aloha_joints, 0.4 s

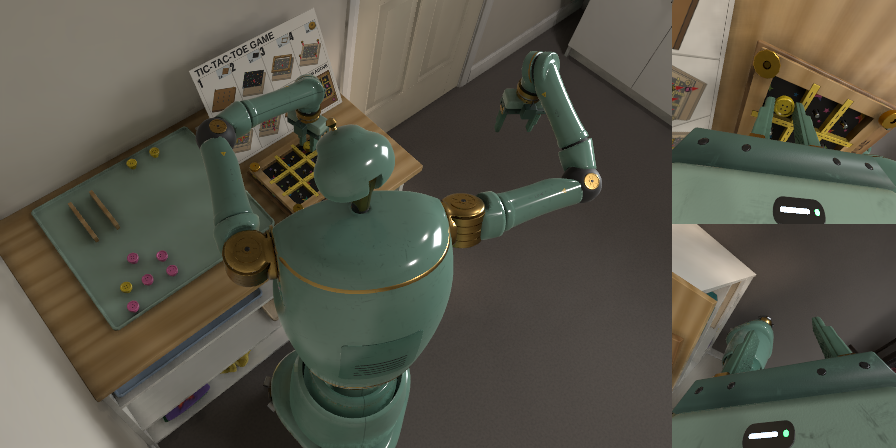R joints 83 88 -39 103 -155 161 -45, 405 -510 203, 0 0 -100, -17 -99 0, 75. L joints 114 10 -102 78 131 -98 46, 566 15 58, -1 -1 -100, -77 -64 1, 26. Torso joints 190. Base. Camera -499 257 1386, 50 -17 -85, -23 -97 5
[1.983, 0.171, -1.779, 1.355, 2.280, -1.704, 0.801, 0.24, 1.441, 1.538, -0.677, 1.803, -2.711, 2.809, -0.792, 0.68, 0.190, 0.000, 0.000, 0.000]

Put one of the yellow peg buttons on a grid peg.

[1.975, 0.169, -1.781, 1.352, 2.269, -1.700, 0.800, 0.19, 1.443, 1.535, -0.678, 1.801, -2.717, 2.814, -0.795, 0.68, 0.190, 0.000, 0.000, 0.000]
